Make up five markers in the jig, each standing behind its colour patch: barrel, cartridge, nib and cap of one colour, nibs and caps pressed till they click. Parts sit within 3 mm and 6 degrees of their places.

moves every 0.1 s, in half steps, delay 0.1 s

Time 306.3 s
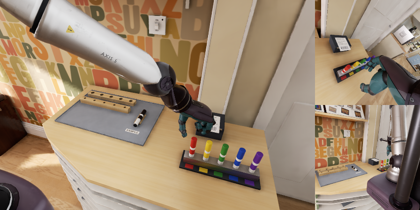C536 R530600353502600499596498528045t515516624i524576625m506577625r490541566l478539559e437496319

hold
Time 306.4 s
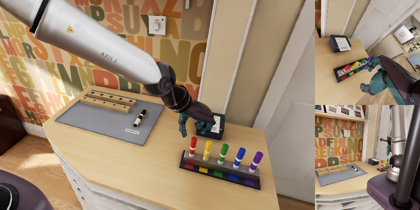C536 R530600353502600499596498528045t515516624i524576625m506577625r490541566l478539559e437496319

done
